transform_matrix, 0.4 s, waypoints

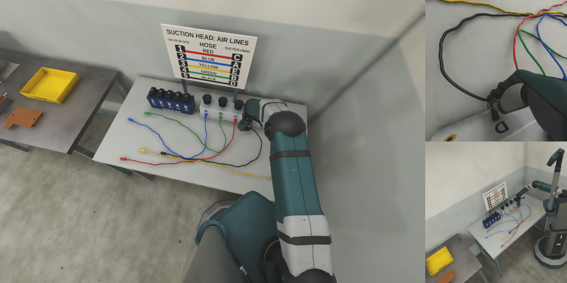R 443 473 55, 62 -10 -78, -74 25 -62, 0, tips 16 40 125, 25 53 126, 7 54 126. Base. Head 53 66. Camera -28 218 924, 24 33 -91, 80 -60 0
matrix: -0.253 -0.741 0.623 0.443 -0.964 0.247 -0.098 0.473 -0.082 -0.625 -0.777 0.055; gripper: 0.000; thumb: 0.016 0.040 0.125; index: 0.025 0.053 0.126; middle: 0.007 0.054 0.126
base: 0.000 0.000 0.000
head: 0.931 1.151

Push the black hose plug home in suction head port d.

matrix: -0.246 -0.736 0.631 0.446 -0.964 0.253 -0.082 0.474 -0.099 -0.628 -0.772 0.053; thumb: 0.022 0.087 0.094; index: 0.017 0.027 0.113; middle: 0.003 0.028 0.110
